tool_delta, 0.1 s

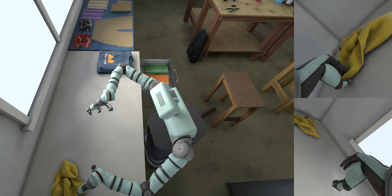R -310 963 467, -16 99 -5, -94 -17 -29, 42, tips 13 12 104, 18 66 105, 4 67 105. L -330 1117 2, -17 98 -11, 81 21 55, 14, tips 13 -24 104, 18 -49 105, 3 -52 106. Base. Camera 1932, 5 85 53, 100 -6 0

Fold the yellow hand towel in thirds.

R500500500500500500501t500500500i500500500m500500500 L500502504505500500493t500498501i500505500m500506500 B500500500
